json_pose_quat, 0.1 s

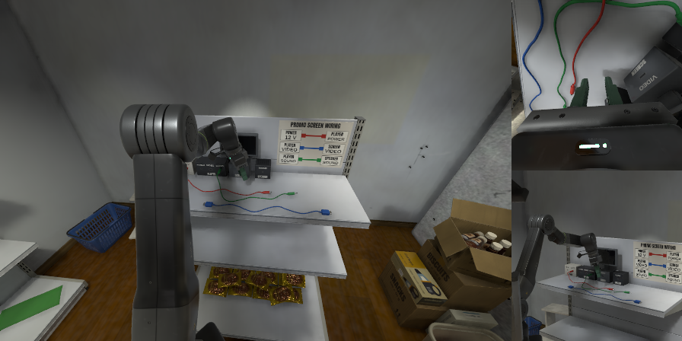R 446 -481 74, -7 -25 -96, 96 -29 0, 28. Base. Camera -102 -62 524, 63 -57 -53, -67 -74 0
{"arm": {"position": [0.446, -0.481, 0.074], "rotation": [0.080, 0.795, 0.592, -0.105], "gripper": 0.028}, "base": [0.000, 0.000, 0.000]}

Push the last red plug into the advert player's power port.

{"arm": {"position": [0.405, -0.502, 0.072], "rotation": [0.071, 0.839, 0.528, -0.111]}}
